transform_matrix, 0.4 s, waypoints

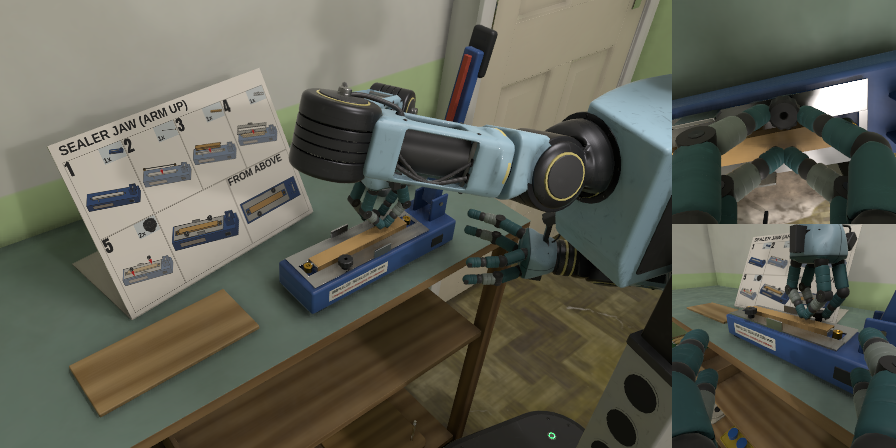R 205 196 93, 56 83 -2, 83 -56 1, 112, tips 19 -66 131, 19 66 131, -19 66 131, -19 -66 131. L 341 308 85, 0 0 -100, 3 -100 0, 18, tips 18 17 130, 19 -17 131, -19 -6 127, -19 6 127. Base. Camera -430 750 757, 71 -33 -62, -39 -92 4
right matrix: 0.003 0.831 0.556 0.205 0.016 -0.556 0.831 0.196 1.000 0.006 -0.015 0.093; gripper: 0.112; thumb: 0.019 -0.066 0.131; index: 0.019 0.066 0.131; middle: -0.019 0.066 0.131; ring: -0.019 -0.066 0.131
left matrix: 0.999 0.033 0.001 0.341 0.033 -0.999 -0.002 0.308 0.001 0.002 -1.000 0.085; gripper: 0.018; thumb: 0.018 0.017 0.130; index: 0.019 -0.017 0.131; middle: -0.019 -0.006 0.127; ring: -0.019 0.006 0.127
base: 0.000 0.000 0.000

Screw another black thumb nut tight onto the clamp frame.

right matrix: 0.002 0.831 0.557 0.205 0.016 -0.557 0.831 0.196 1.000 0.007 -0.015 0.093
left matrix: 0.827 -0.562 -0.003 0.346 -0.562 -0.827 -0.002 0.319 -0.002 0.003 -1.000 0.086; gripper: 0.003; thumb: 0.019 0.003 0.125; index: 0.019 0.007 0.120; middle: -0.019 0.004 0.122; ring: -0.019 -0.004 0.122
